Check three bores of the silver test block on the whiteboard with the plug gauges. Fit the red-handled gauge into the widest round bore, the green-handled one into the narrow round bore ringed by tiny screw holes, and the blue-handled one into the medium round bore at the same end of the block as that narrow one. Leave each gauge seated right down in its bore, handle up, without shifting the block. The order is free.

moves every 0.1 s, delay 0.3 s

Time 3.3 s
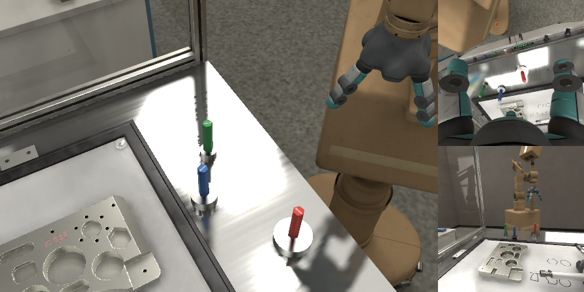C551 R564637387500600500473500404133t500420620i569540620m431540620e608537472

hold
R496502504499496500500t500504500i497498500m503498500
R491507510499491500500t500507500i494497500m506497500
R479511519497484501500t500510500i491495500m509495500
R466514525496477501500t500511499i491495499m509495499
R455515528494473500500t500511499i491495499m509495499
R448515527494471500500t500511499i491495499m509495499
R443515522494469500500t500511500i491495500m509495500
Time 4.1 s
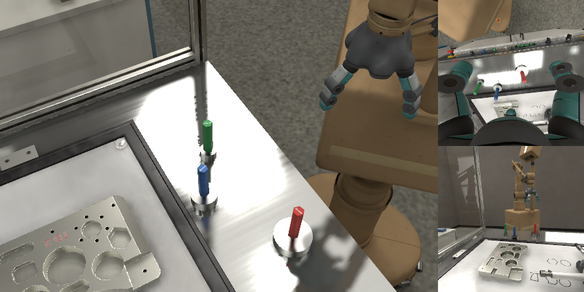C551 R557640392500600497490497401123t500428620i562536620m438536620e610538472

R442517516493468499500t500511500i490494500m510494500
R443520505493466497500t500512500i489494500m511494500
R445523494494463496500t500512500i490494500m510494500
R455525478495462496500t500512500i490494500m510494500
R470527462496463496500t500512500i490494500m510494500
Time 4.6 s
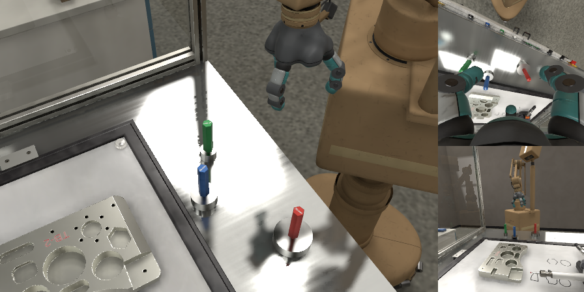C551 R530649403508599486543484411093t500444619i550529620m450529620e600536459

R491527451497468497500t500510500i490494500m510494500
R508525447499473499500t500503499i495497499m505497499
R521523450500479501500t500511496i486492494m514492494
R528521455500484502500t500502500i499499500m501499500
R529518463500488501500t500501500i497498500m503498500
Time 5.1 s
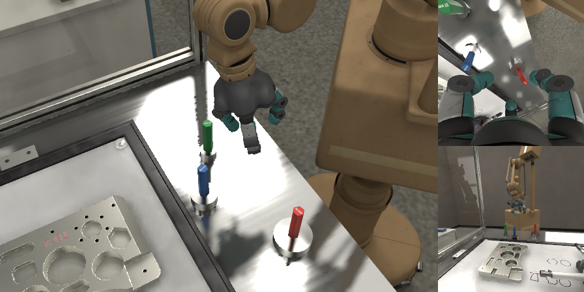C551 R514663386524596488586473456062t500460619i536521620m464521620e569545439

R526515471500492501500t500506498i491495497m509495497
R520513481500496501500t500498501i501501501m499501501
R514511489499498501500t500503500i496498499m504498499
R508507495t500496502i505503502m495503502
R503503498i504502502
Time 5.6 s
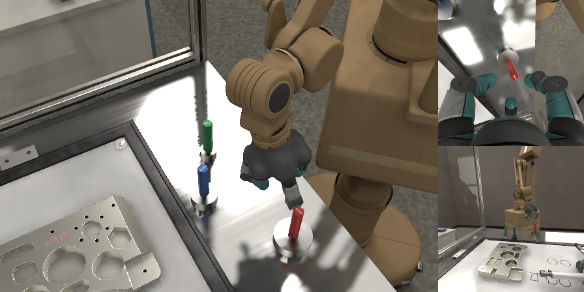C551 R528673366524597495594476478045t500466618i528516617m472516617e566552424

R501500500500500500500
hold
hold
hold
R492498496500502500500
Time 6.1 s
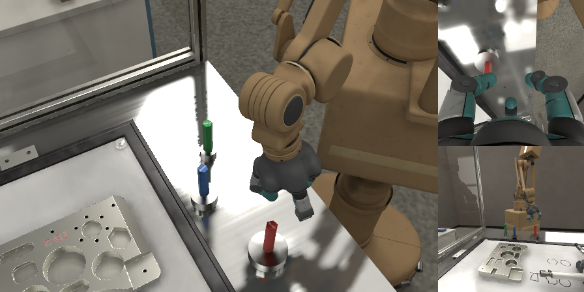C551 R530676364523597495595476479052t500463619i531518619m469518619e566554421

R483497491500503500500
R475498487500504500500
R474499486500503500500
R480500489500503500500
R487501492500503500500
hold
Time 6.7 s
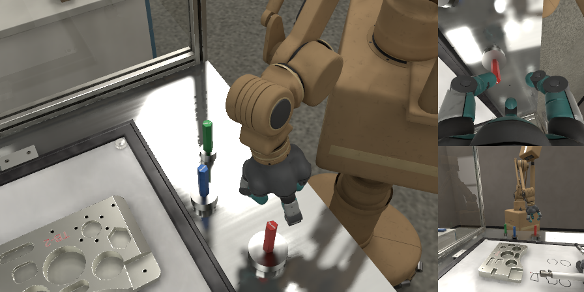C551 R524675361523597494594476476053t500463619i532518620m468518619e564556419

R498500499
hold
hold
R501507500t500503501i497498500m502499501
R502516500500499500500t500504501i495497500m503498501
R502525500500498500500t500505500
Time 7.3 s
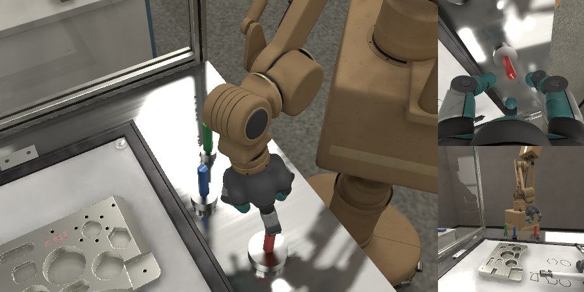C551 R518675357523597493593476472053t500463619i532518620m468518619e561558418

R502529500500497500500t500506500i495497500m505497500
R503528501t500503500i498499500
R503525501t500506498i493496497m507496497
R503518500t500502500i498499500m502499500
R502512500t500503499i497498499m503498499
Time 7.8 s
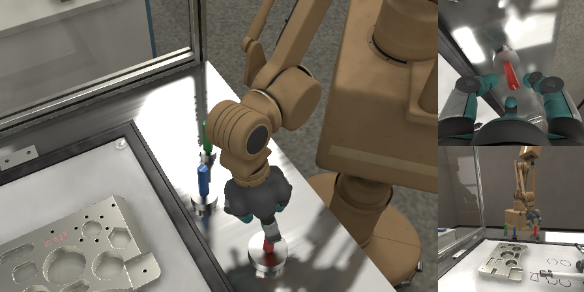C551 R519685357523597494594476475045t500468620i528516620m471517620e557563413

R502506500t500506497i493496496m507496496
Rt500499500i501501500m500500501
Rt500498501i502501501
hold
hold
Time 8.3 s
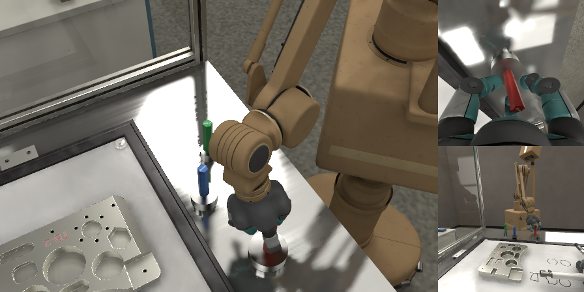C551 R520694357523597494594476475034t500473619i523513619m476514619e554569410

hold
Rt500503500i498499500m504498500
Rt500505500i496498500m505497500
Rt500505500
Rt500505500i496498500m501499499
Rt500505500i496498500
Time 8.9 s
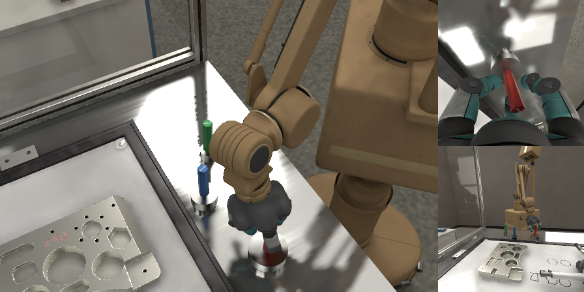C551 R520694357523597494594476475036t500471620i525514619m475514620e554569410

Rt500505500i495497502
Rt500505500i494497503
Rt500506500i494496502
Rt500506500i493496500
Rt500506500
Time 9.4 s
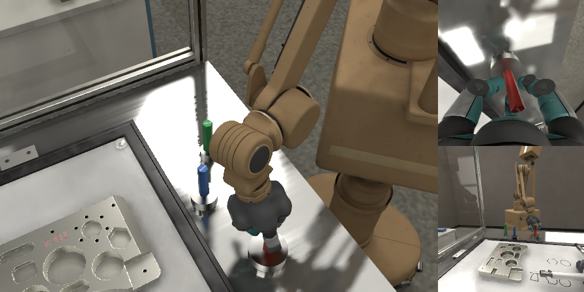C551 R520694357523597494594476475027t500479620i520511620m477513620e554569410

Rt500506500i495497498
Rt500506499i499500500
Rt500506498
Rt500505497i495497497m506497497
Rt500512491i482490487m516491489
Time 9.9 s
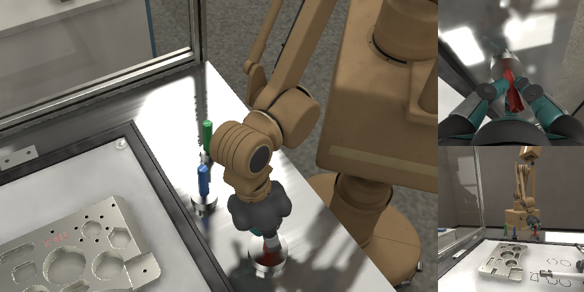C551 R520694357523597494594476475018t500486620i515509623m477514620e554569410

Rt500516488i476486480m521488484
Rt500515489
Rt500515488i476486478m522487481
R498494500500502500500t500514488i476487476m525486477
R495485500500505500500t500509493i481490483m521488483
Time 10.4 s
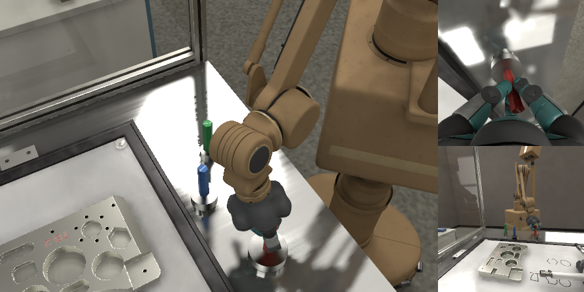C551 R520694357523597494594476475013t500491618i513508622m478513619e554569410

R488476500500511500500t500509493i480489482m522488482
R479467499499519500500t500510491i477488478m524487478
R471468498499525500500t500512489i475487474m526486475
R466474497499528500500t500513488i474486472m527485473
R461480497499529499500i474486472m527485473
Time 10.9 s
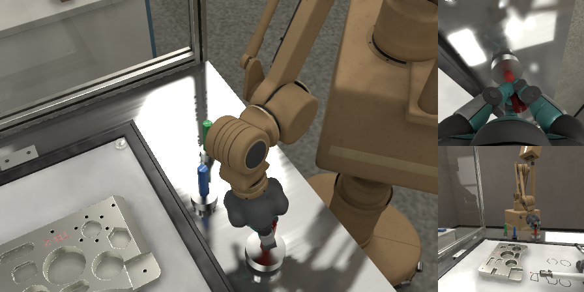C551 R517689356523597493592476468009t500495616i511506621m478513619e555566412

R458483496498529499500t499512489i474487472m527485473
R455485495498529499500t499512490i473487472m527486473
R454487493498529500500t499512490i473487472m527486473
R453489493498529500500t499511490i473487472m527486473
R451491494498529500500t499511490i473487472m527486473
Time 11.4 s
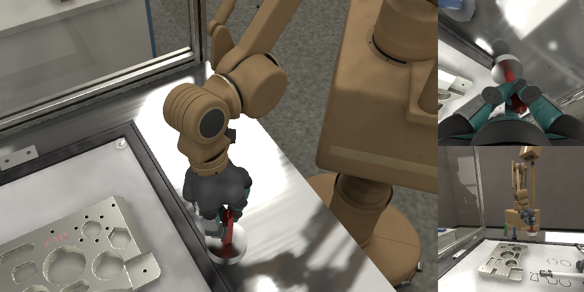C551 R499678354517597482565475428008t500495616i511506620m478513619e552564418

R450493495497529500500t499511490i473487471m527486472
R449495495497529501500t499511491i473487472m528486473
R451495495498529501500t499511491i473488472m528486472
R452496496498529501500t499511491i473488471m528486472
R453497496498529501500t499511491i473488471m528486472
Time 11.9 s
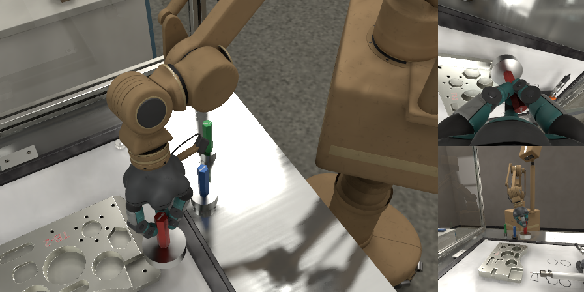C551 R473674351507596473520472406008t500495616i511506621m478513619e545570419

R454498496498529502500t499510491i472488471m528486471
R459500496498527502500t499510492i472488471m528486472
R465501497499524502500t499510492i472488471m528486472
R472502498499521501500t499509492i472488471m528486471
R479504498499518501500t499509492i472488471m528486471
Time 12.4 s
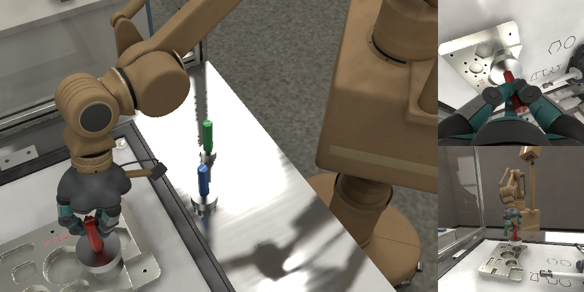C551 R448673348491595471470470409008t500495616i511506620m478513619e536582417

R486505499500513501500t499509493i472488471m528486471
R492506499500508501500t498509493i472488471m528486471
R496504500500504501500t498509493i472488471m528486471
Rt498509493i472488470m528486470
R501497500t498508493i472488470m528486470
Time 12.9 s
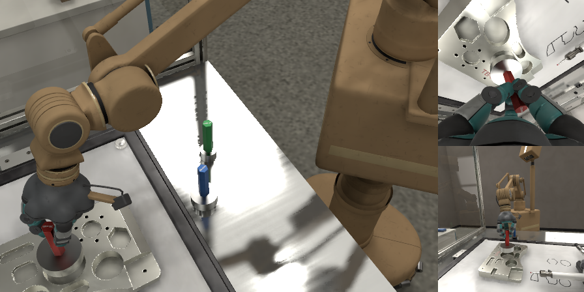C551 R433677347481595476440469426008t500495616i511506620m478513619e531593415

R502497500499500502500t498508493i472488470m528486470
Rt498508493i471488470m528486470
Rt498508494i472489470m528486471
Rt498507495i472489471m528487471
Rt498507495i472489471m528487471
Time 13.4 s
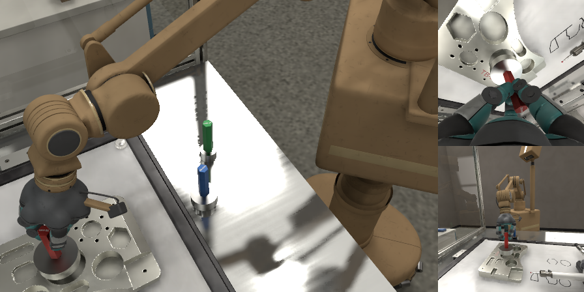C551 R432679346480595476438469428008t500495616i511506620m478513619e530595414

R501495501t498507495i472489471m528486471
R502494502t498507494i471489470m528486470
Rt498507495i471489471m528486470
Rt498506495i471489470m528486470
Rt498506496i471489470m528486470
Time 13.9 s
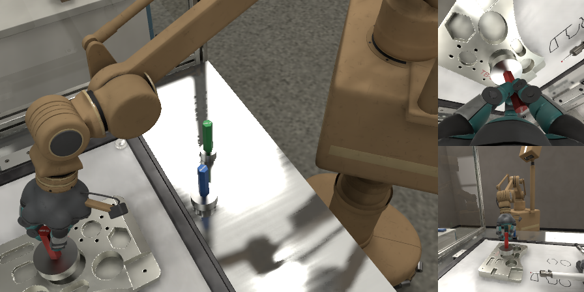C551 R432679346479595476438468428008t500495616i511506620m478513619e530595414

Rt498506495i471489469m529486469
R502497501t498506496i471489469m529486469
R504499502496500501500t498506496i471489469m529486469
R506502503492500502500t498505496i471489470m528487470
R504503504493500502500t498505496i471489470m529487469
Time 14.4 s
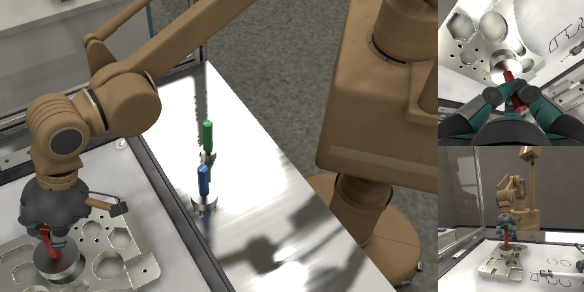C551 R432679346479595476438468428008t500495616i511506621m478512619e531594415

R502503503t498505496i471489470m529486469
R501504501t498505497i471489470m529487469
R501504501t498504497i471489470m529487470
R503501503t498504497i471489470m529487470
R503498505500500500500t498504497i470489470m529487469
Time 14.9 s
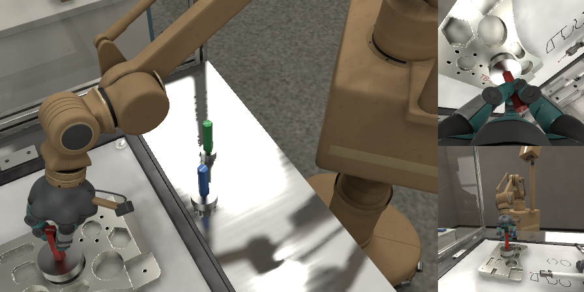C551 R433681347478592469439462431008t500495616i511506620m478512619e531592416

R501497502502500498500t498504497i470490470m529487469
R499497498505500496500t498504497i470489469m529487468
R497498496506500495500t498504497i470490469m529487468
R498498496506500495500t498504497i470490469m529487468
R499498499503500498500t498503498i470490469m529487469
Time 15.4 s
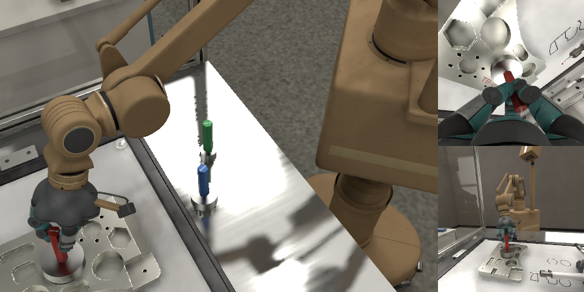C551 R434683348479593470438464430008t500494616i511506621m478512619e530593416

R500498499500500501500t498503498i470490469m529487469
R500499500t498503498i470490469m529487469
Rt498504498i470490469m529487469
Rt498504498i470490469m529487469
Rt498504497i470490469m529487469
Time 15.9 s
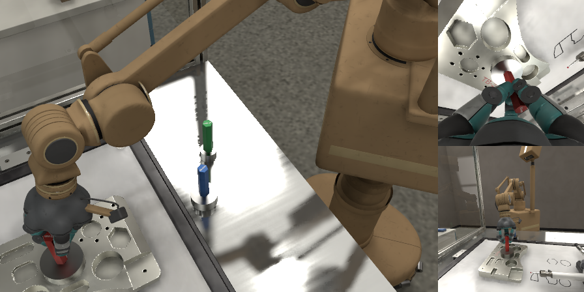C551 R433684346485596477436473428008t500494617i511506621m479512619e528600414

Rt498504497i470490469m529487469
Rt498504497i470490469m529487469
Rt498504497i470490469m529487469
R500499501t498504497i470490469m529487468
R499500501t498503497i470490469m529487468
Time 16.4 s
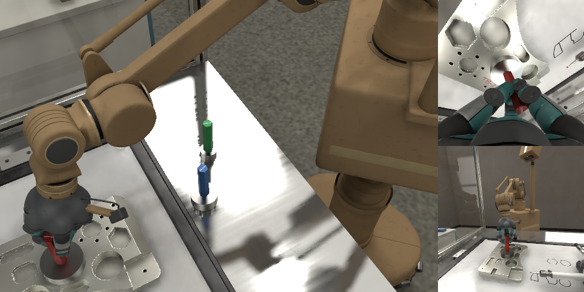C551 R433684346485596476436472428008t500494617i511506621m479512619e528600414

R499502501t498503497i470490468m529487468
R499503501t498503498i470490469m529487469
R500503501t498503498i470490469m529487468
R500504501t500510493i471492473m528487472
R500505500t500510492i471492473m528487471
R500505500i471493473m528487472
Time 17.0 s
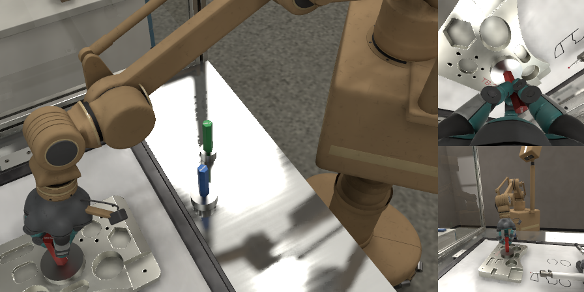C551 R432685346485596476436472428008t500494617i511506620m479512619e528601414

R501504500i471493473m528487472
R501504500i471493473m528487472
R501504500i471493473m528487472
R501504500i471493473m528487472
R501504500i471493473m528487471
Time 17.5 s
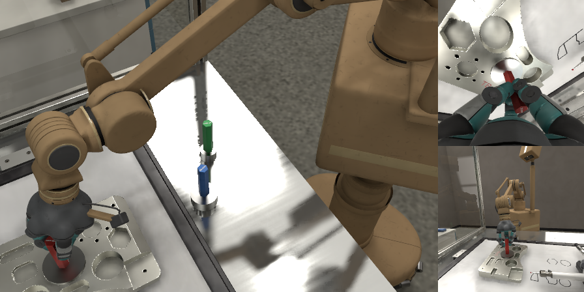C551 R432688346485596476436472428008t500495616i511506621m479512619e528603414

Ri471493473m528487471
Ri471493473m528487471
R500497500500500500500i471493474m528487472
Ri471493474m528487472
Ri471493474m528487472
R501498500i471493474m528488472
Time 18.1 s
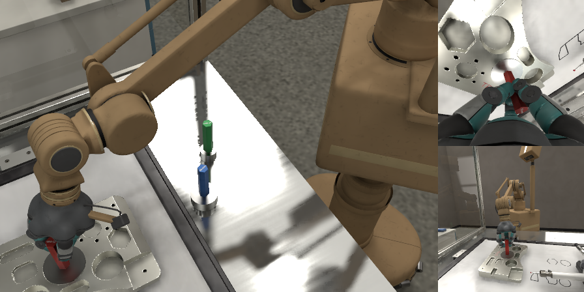C551 R432689347484596476436471428008t500495616i511506620m479512618e528604414

Ri471493474m528488472
Ri471494474m528488472
R500501500t500505496i482494486m518492487
R500502500t500501500i498500499m502499499
Rt500499500i501500499m501500500
Ri502501498m500500499
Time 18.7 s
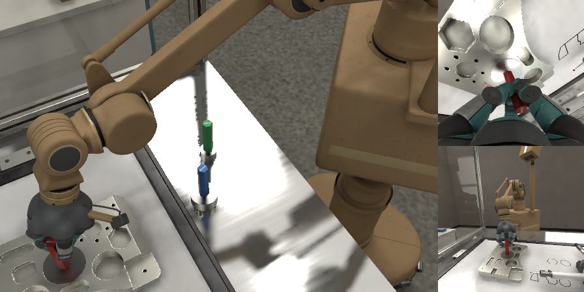C551 R432689346485596476436472428008t500495616i511506621m479512618e528603414

Rt500498499i502501496m500500499
R500500499i503502498
R502497502500499499500t500494500i505503497m497502500
R506492507500498499500t500483501i510506498m492504500
R514488517501495500500t500480503i512507501m488507500
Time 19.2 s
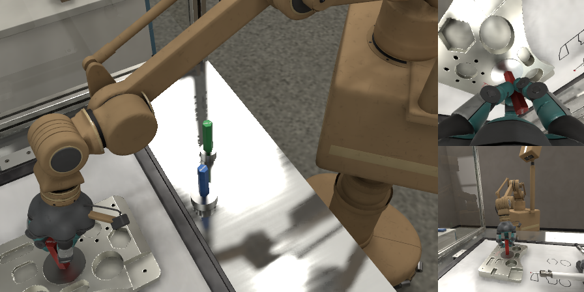C551 R432689346484596476436471428012t500494616i514508619m477514619e528604414

R523487530501491501500t500479503i513508502m487508500
R530488539501487500500t500482503i513508503m488507501
R535491545501484500500m493504501
R538493546501482500500t500492501i505503501
R539493547501481500500m500500501
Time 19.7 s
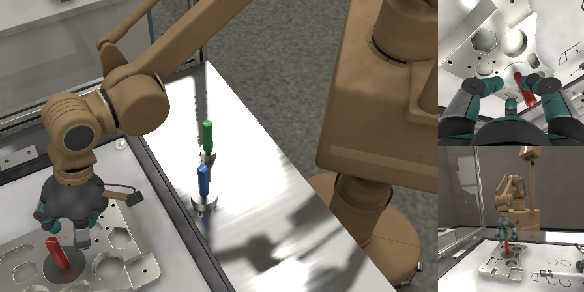C551 R439685355486596475444472422044t500473618i525515618m466520619e530593417

R539492548501480499500m501499500
R538492548502481500500m502499500
R538491547502482500500m503498500
R538490546502482500500
R537490546501483500500m503498500
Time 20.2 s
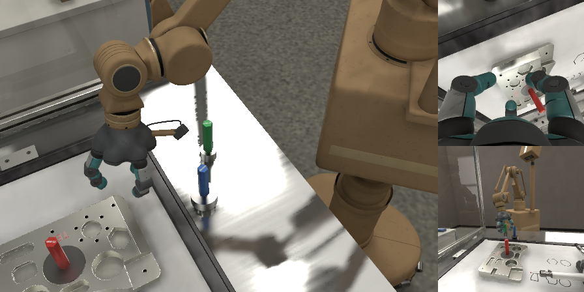C551 R459681379494596473472473408059t500463620i532518620m461522620e538571429

R537491546501484500500m503498500
R535491544502485500500m503498500
R533491541502487500500m503498500
R530492537501490500500
R527494532501492500500
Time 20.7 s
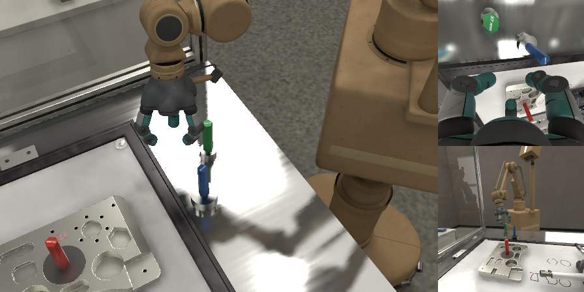C551 R478676403501597474502474403056t500462620i532518620m465520620e548557441

R521498524501494500500
R514504514
R507506507501499499500
R503504503
hold
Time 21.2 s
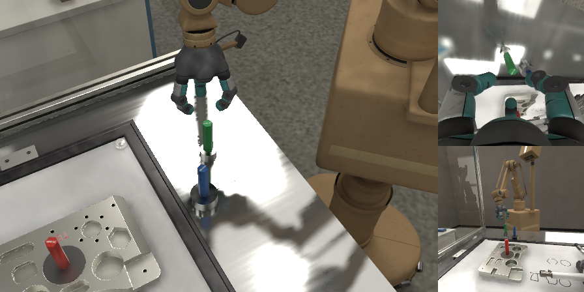C551 R492674420503597476517475405054t500462620i532518620m468519620e556550449

hold
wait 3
R499500499
hold
hold
R500500501
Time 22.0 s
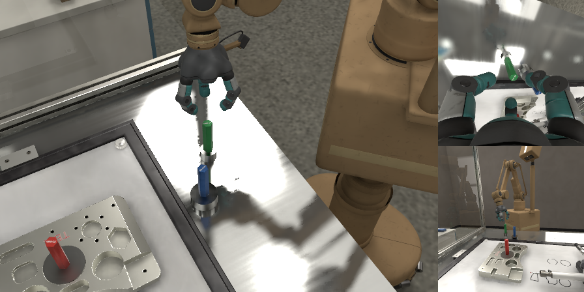C551 R493675421504597476517476404054t500462620i532518620m468519620e556550449

hold
R500501500t500502500i499499500m502499500
R501506498t500506500i496497500m505497500
R501514497
R500522495500499500500t500506500i495497500m505497500
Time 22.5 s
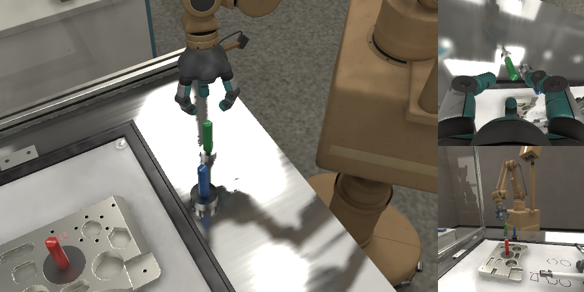C551 R493676421504597477517476404054t500462620i532518620m468519620e555550449

R499528493t500505500i495497500m504497500
R499528493t500505498i494497497m506496497
R500525495t500502500i499499500m502499500
R501518498i499500500
R501513499
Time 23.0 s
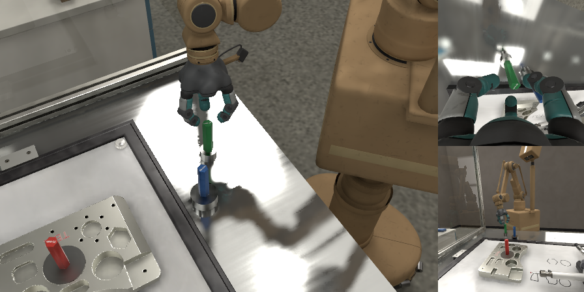C551 R493684418504597476518476405042t500469620i527516620m473516620e548555446

hold
R500502500
hold
hold
Rt500502500i499499500m502499500
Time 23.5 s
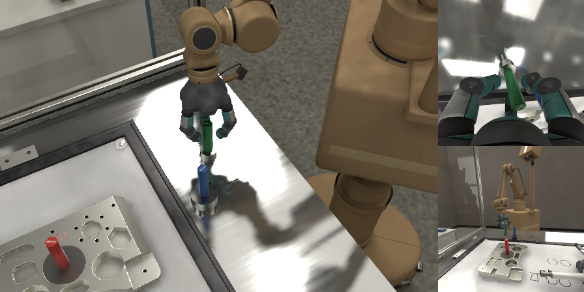C551 R493694417505597476518476405038t500471620i525515620m475515620e542562444

Rt500506500i496498500m505497500
hold
Rt500506500i496497500m506497500
Rt500506500i495497500m507496502
Rt500506499i495497500m507496502
Rt500506500i494497503m508496501
Rt500506500i494496502m503498498
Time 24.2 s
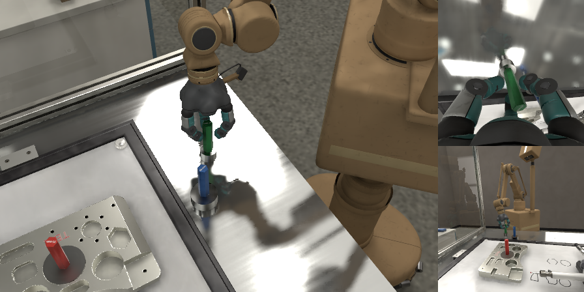C551 R493694417505597477518476405028t500477620i522513620m479512620e541562444

Rt500505500i495497501
Rt500506499i498499497
Rt500506497i492496496m506496497
Rt500512491i481489486m519489488
Rt500517485i472484476m528484477
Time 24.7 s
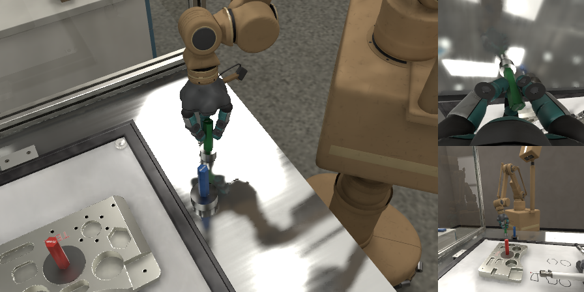C551 R493694417505597477518476405016t500484621i518510624m483510622e541562444

Rt500517484i472484474m528484474
Ri472484474m528484474
Ri471484473m528484473
R501498500i471484472m529484472
R499491498t500517486i470484471m529484471
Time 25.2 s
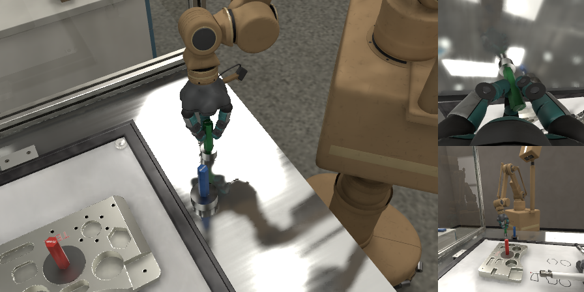C551 R493694417505597477518476405012t500487618i516510623m485509622e541562444

R495482495500501500500i470483470m530483470
R486473487499503500500i470483469
R475468478498505500500i469483468m530483468
R467471470497505500500
R463476466496505500500
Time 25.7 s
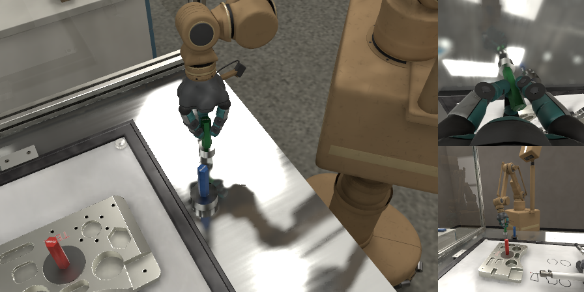C551 R491689415505597477517476404012t500487618i516509623m485509622e544560444

R460482465496505500500
R458486464497505500500
R458491463497504500500
R458494461496503501500
R458497460496502501500i469484468m530483469
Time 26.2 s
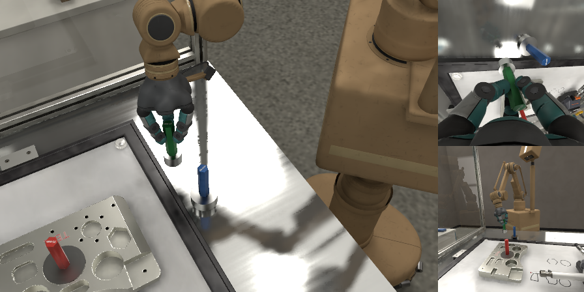C551 R473676399503596472508471405012t500487618i516509623m485509622e546559441

R458499461497502501500i469484468m530483469
R462501464497502500500i469484468m530483469
R466503467i469484468
R473505474498501501500i469484468m531483468
R479507479i469484468m531483468
